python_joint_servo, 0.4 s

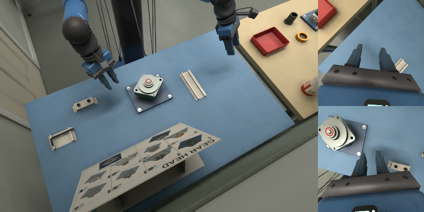R joints -6 -8 122 11 -95 151, 436 -133 131, 29 23 -93, 61 -79 0, 26. L joints 19 -18 130 -15 -84 -153, 379 380 146, 35 40 -85, 75 -66 0, 47. Torso joints 804. Base. Camera 832 -62 763, -38 12 -92, 23 97 3
right.servo_j([-0.108, -0.134, 2.123, 0.200, -1.664, 2.640])
right.gripper.move(0.026)
left.servo_j([0.330, -0.309, 2.260, -0.267, -1.458, -2.665])
left.gripper.move(0.047)
torso.move(0.804)
base.move(0.000, 0.000, 0.000)

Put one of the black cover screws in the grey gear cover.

right.servo_j([0.216, -0.257, 2.070, 0.356, -1.417, 2.410])
left.servo_j([0.330, -0.308, 2.259, -0.267, -1.458, -2.665])
